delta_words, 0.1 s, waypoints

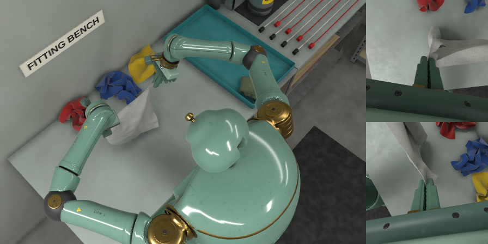R -99 1230 869, -41 90 -13, -52 -11 85, 2. L -280 1225 662, -15 95 27, 87 -1 50, 2. Base. Camera 2330, 1 87 49, 100 -1 0

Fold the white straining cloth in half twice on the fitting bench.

R right 2 up 21 near 1 tipaway 2 ccw 2 tipright 4 close 2 L right 4 down 21 away 1 tipaway 1 cw 9 close 2 B500500500
